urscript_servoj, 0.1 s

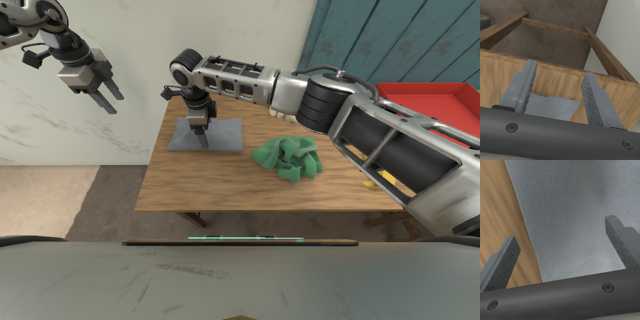R joints 72 -11 -84 58 70 -88 -23, 453 112 855, 1 0 -100, 100 1 1, 94. L joints 94 60 -98 84 -88 86 -66, 489 371 942, 0 1 -100, 100 1 0, 50. Torso joints 410. Base. Head 0 60. Camera 106 0 1267, 50 0 -87, 0 -100 0
servoj([1.2597, -0.1876, -1.4634, 1.0078, 1.2179, -1.5427, -0.4008]) # right
rq_move(36) # right
servoj([1.6342, 1.0386, -1.7073, 1.4628, -1.5374, 1.4924, -1.1437]) # left
rq_move(139) # left
set_torso([0.410])
set_base([0.000, 0.000, 0.0000])
set_head([0.0014, 1.0475])

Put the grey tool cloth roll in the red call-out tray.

servoj([1.2274, -0.2098, -1.4802, 0.9829, 1.1975, -1.5149, -0.3968]) # right
servoj([1.6342, 1.0338, -1.7081, 1.4536, -1.5318, 1.4953, -1.1472]) # left
set_base([0.000, 0.000, -0.0002])
